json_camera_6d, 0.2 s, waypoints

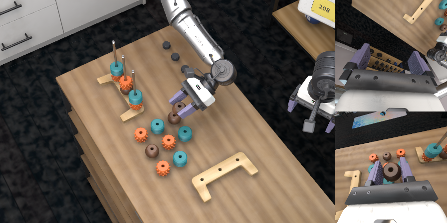R 33 -12 1635, -78 61 11, -50 -73 45, 42. L 359 7 1334, 0 53 85, -81 -49 31, 94. Camera 1516, 0 -53 -85
{"right": {"position": [0.033, -0.012, 1.635], "rotation": [-0.360, -0.298, -0.884, -0.505, -0.735, 0.453], "gripper": 0.042}, "left": {"position": [0.359, 0.007, 1.334], "rotation": [-0.581, 0.688, -0.435, -0.814, -0.491, 0.310], "gripper": 0.094}}

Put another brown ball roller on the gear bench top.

{"right": {"position": [0.060, 0.035, 1.636], "rotation": [-0.358, -0.296, -0.885, -0.512, -0.731, 0.452], "gripper": 0.028}, "left": {"position": [0.359, 0.007, 1.334], "rotation": [-0.580, 0.689, -0.436, -0.815, -0.491, 0.309], "gripper": 0.094}}
